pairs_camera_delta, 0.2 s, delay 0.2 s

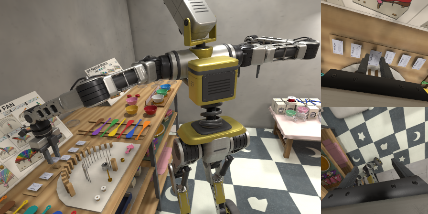R 549 -198 1205, 10 90 43, 92 9 -39, 95. L -452 217 811, 9 90 42, 27 -43 86, 30. Base. Camera 552, -9 -90 -43

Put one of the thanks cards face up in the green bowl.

L: position x=+14 y=-36 z=+11 rotation rx=+0.5 ry=+2.9 rz=+1.2 grip=-4 | base forward=+0 left=+0 turn_left=+0.0
